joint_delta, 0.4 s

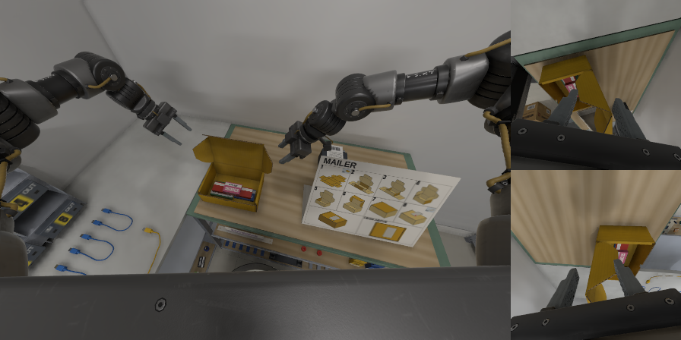R joints 105 31 -121 110 -36 0 -102, 537 -110 239, 18 45 -88, -98 5 -18, 58. L joints 91 40 -96 70 -67 30 -3, 622 269 255, 1 -54 -84, 78 -52 35, 58. Torso joints 830. Base. Head -1 54. Camera 124 -2 715, 58 -1 -81, -2 -100 0

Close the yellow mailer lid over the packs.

R501486487490506493387500 L502430465434481502489500 B500500500
